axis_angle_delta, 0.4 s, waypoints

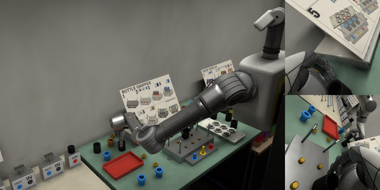R 475 -2 115, 16 -8 -98, 43 90 -1, 36, tips 14 24 134, 26 76 135, 7 75 135, -11 47 60. L 706 315 58, 0 -1 -100, -81 58 0, 56, tips 13 -15 134, 26 -86 135, 7 -87 135, -11 -44 71. Base. Camera -430 1126 1016, 69 -59 -42, -66 -75 -1

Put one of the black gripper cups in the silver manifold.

right position: 0.0 0.0 -1.4; gripper: 2.1; thumb: -0.2 1.9 -0.4; index: -0.2 -1.0 -0.2; middle: -0.1 -0.9 -0.3; ring: 0.0 -0.1 0.0
left position: 0.0 -0.1 -0.8; rotation: 0.50 -0.87 0.01 0.2; thumb: 0.0 0.0 0.0; index: 0.1 0.0 0.0; middle: 0.0 0.0 0.0; ring: 0.0 0.0 0.0
base: 0.0 0.0 0.0
